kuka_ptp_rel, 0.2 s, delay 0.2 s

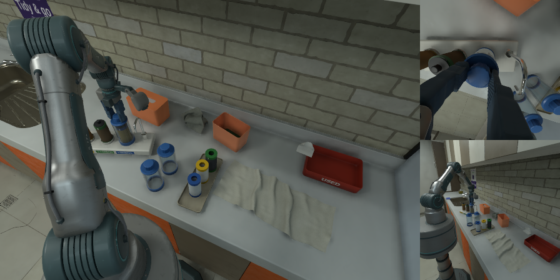R joints -46 44 89 0 48 -147, 457 443 206, -1 -1 -100, 23 -97 0, 40. Torso joints 391. Base. Camera 49 -263 901, 56 33 -76, 53 -85 1

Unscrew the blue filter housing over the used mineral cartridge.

PTP_REL {A1 0.01, A2 0.15, A3 -0.32, A4 -0.10, A5 0.17, A6 -5.45}
GRIP(31.0)
